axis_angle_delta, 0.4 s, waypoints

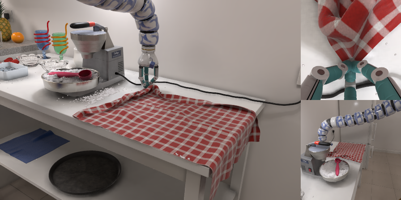R 850 -231 16, 0 0 -100, -26 97 0, 0, tips 0 -5 147, 4 4 147, -6 2 147. Camera -137 -893 406, 78 51 -36, 56 -83 3

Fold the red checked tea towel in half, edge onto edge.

position: 0.3 0.6 -0.1; rotation: 0.81 -0.59 -0.04 0.3; gripper: 5.6; thumb: 0.0 3.3 -2.5; index: -3.9 -2.3 -4.2; middle: 3.9 -2.2 -4.1
